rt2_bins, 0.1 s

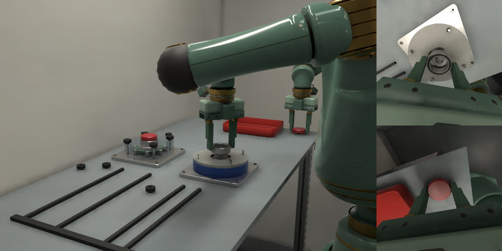R 290 -468 841, 0 0 -100, -100 9 0, 49. L 391 51 900, 0 0 -100, -67 -74 0, 53. Base. Camera 5 981 1195, 45 -86 -24, -89 -46 0

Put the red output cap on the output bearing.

0 128 128 128 128 128 128 165 128 128 127 128 128 128 155 128 128 128
